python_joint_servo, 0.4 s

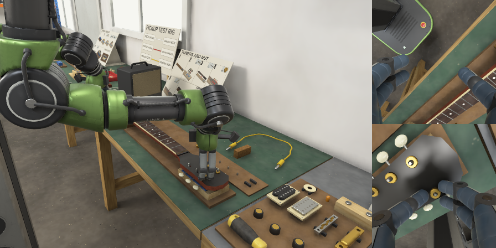R joints 12 -14 100 39 -77 99, 389 -216 75, 0 0 -100, -45 -89 0, 13, tips 0 -16 145, 12 14 146, -12 14 147. L joints -42 -42 129 -40 -81 -95, 222 187 150, 1 0 -100, 79 62 0, 65, tips 0 42 145, 12 -41 147, -12 -41 147. Torso joints 842. Base. Camera 13 -708 505, 49 77 -42, 85 -53 2
right.servo_j([0.207, -0.248, 1.746, 0.688, -1.351, 1.722])
right.gripper.move(0.013)
right.move_thumb(0.000, -0.016, 0.145)
right.move_index(0.012, 0.014, 0.146)
right.move_middle(-0.012, 0.014, 0.147)
left.servo_j([-0.740, -0.738, 2.249, -0.700, -1.415, -1.654])
left.gripper.move(0.065)
left.move_thumb(0.000, 0.042, 0.145)
left.move_index(0.012, -0.041, 0.147)
left.move_middle(-0.012, -0.041, 0.147)
torso.move(0.842)
base.move(0.000, 0.000, 0.000)

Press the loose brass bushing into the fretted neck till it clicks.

right.servo_j([0.212, -0.251, 1.745, 0.696, -1.343, 1.719])
right.gripper.move(0.010)
right.move_thumb(0.000, -0.013, 0.145)
right.move_index(0.012, 0.011, 0.146)
right.move_middle(-0.012, 0.011, 0.147)
left.gripper.move(0.066)
